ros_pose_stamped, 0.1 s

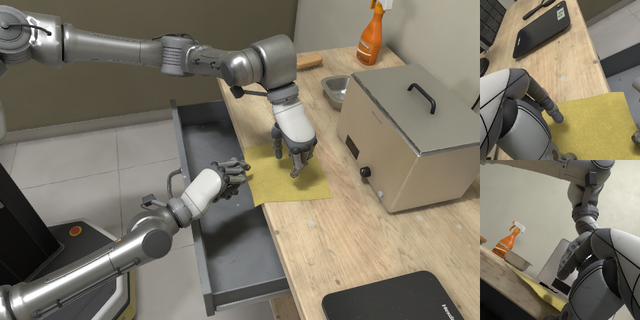R 634 325 890, 32 79 -53, 20 49 85, 32, tips 13 17 134, 16 84 135, 7 47 80, -11 44 71. L 718 392 928, -6 5 -100, -88 46 7, 27, tips 13 -19 134, 16 -79 136, 7 -47 80, -11 -43 71. Camera 906 -112 1494, -36 59 -72, 85 52 0
right_pose: {position: {x: 0.6335, y: 0.3248, z: 0.8899}, orientation: {x: 0.171, y: 0.858, z: 0.476, w: 0.092}}
right_gripper: {position: 0.0321}
right_thumb: {thumb_x: 0.0131, thumb_y: 0.0173, thumb_z: 0.1340}
right_index: {index_x: 0.0160, index_y: 0.0841, index_z: 0.1353}
right_middle: {middle_x: 0.0066, middle_y: 0.0471, middle_z: 0.0803}
right_ring: {ring_x: -0.0112, ring_y: 0.0439, ring_z: 0.0715}
left_pose: {position: {x: 0.7178, y: 0.3920, z: 0.9279}, orientation: {x: 0.518, y: -0.854, z: -0.037, w: 0.010}}
left_gripper: {position: 0.0270}
left_thumb: {thumb_x: 0.0135, thumb_y: -0.0195, thumb_z: 0.1339}
left_index: {index_x: 0.0165, index_y: -0.0788, index_z: 0.1355}
left_middle: {middle_x: 0.0066, middle_y: -0.0466, middle_z: 0.0797}
left_ring: {ring_x: -0.0111, ring_y: -0.0432, ring_z: 0.0713}

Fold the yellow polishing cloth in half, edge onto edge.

right_pose: {position: {x: 0.6399, y: 0.3420, z: 0.8858}, orientation: {x: 0.173, y: 0.857, z: 0.475, w: 0.094}}
right_gripper: {position: 0.0319}
right_thumb: {thumb_x: 0.0130, thumb_y: 0.0173, thumb_z: 0.1340}
right_index: {index_x: 0.0164, index_y: 0.0845, index_z: 0.1357}
right_middle: {middle_x: 0.0066, middle_y: 0.0474, middle_z: 0.0806}
right_ring: {ring_x: -0.0111, ring_y: 0.0440, ring_z: 0.0716}
left_pose: {position: {x: 0.7350, y: 0.4100, z: 0.9309}, orientation: {x: 0.454, y: -0.891, z: -0.031, w: -0.006}}
left_gripper: {position: 0.0202}
left_thumb: {thumb_x: 0.0140, thumb_y: -0.0242, thumb_z: 0.1340}
left_index: {index_x: 0.0163, index_y: -0.0753, index_z: 0.1355}
left_middle: {middle_x: 0.0066, middle_y: -0.0466, middle_z: 0.0798}
left_ring: {ring_x: -0.0112, ring_y: -0.0432, ring_z: 0.0710}
